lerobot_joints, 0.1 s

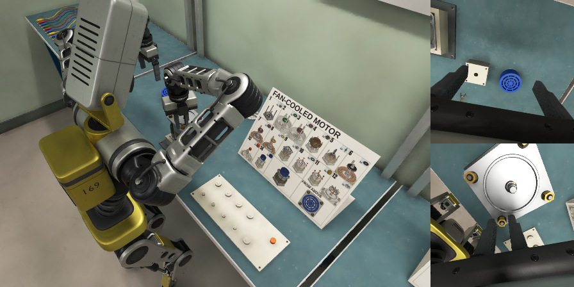R joints 124 9 -103 111 -60 72 23, 297 30 179, 0 0 -100, 95 -32 0, 21. L joints 126 75 -105 115 108 -104 41, 352 333 227, 0 -1 -100, 0 100 -1, 110. Torso joints 429. Base. Camera -79 -614 863, 43 53 -73, 77 -64 0
{"right_j1.pos": 124.1, "right_j2.pos": 8.6, "right_j3.pos": -103.4, "right_j4.pos": 111.4, "right_j5.pos": -60.0, "right_j6.pos": 72.3, "right_j7.pos": 22.7, "right_grip.pos": 19, "left_j1.pos": 126.5, "left_j2.pos": 74.7, "left_j3.pos": -104.5, "left_j4.pos": 115.1, "left_j5.pos": 107.7, "left_j6.pos": -104.3, "left_j7.pos": 41.5, "left_grip.pos": 100, "t1.pos": 429.2, "forward.pos": 0.0, "left.pos": 0.0, "turn_left.pos": 0.0}

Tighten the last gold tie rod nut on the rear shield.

{"right_j1.pos": 119.7, "right_j2.pos": 9.5, "right_j3.pos": -99.6, "right_j4.pos": 111.4, "right_j5.pos": -63.7, "right_j6.pos": 76.1, "right_j7.pos": -3.1, "right_grip.pos": 19, "left_j1.pos": 126.3, "left_j2.pos": 74.7, "left_j3.pos": -104.6, "left_j4.pos": 115.2, "left_j5.pos": 107.6, "left_j6.pos": -104.2, "left_j7.pos": 41.5, "left_grip.pos": 100, "t1.pos": 430.0, "forward.pos": -0.1, "left.pos": 0.0, "turn_left.pos": 0.0}
